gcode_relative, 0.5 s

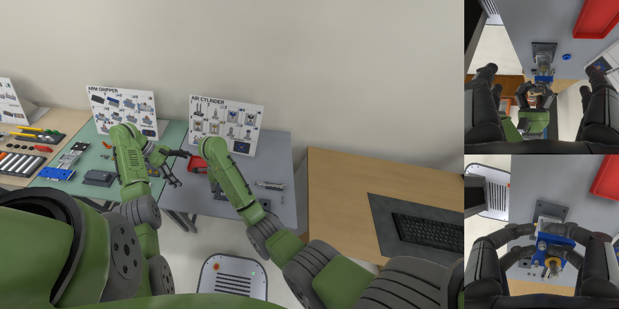R 430 122 152, 0 0 -100, 97 25 0, 15, tips 18 -15 131, 18 15 131, -18 15 131, -18 -16 130. L 449 281 202, 0 -64 -76, 100 0 0, 126, tips 18 74 147, 18 -74 147, -18 -74 147, -18 74 147. Base. Camera 106 13 835, 58 8 -81, 14 -99 0

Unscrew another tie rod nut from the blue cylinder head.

T1 G91 G1 X0.3 Y1.0 Z0.3 A-0.2 B0.1 C0.2 S3.8
T1 M100 (thumb) 0.0 6.4 -0.4
T1 M100 (index) 0.0 -5.2 -0.1
T1 M100 (middle) 0.0 -4.9 -0.1
T1 M100 (ring) 0.0 5.0 -0.4
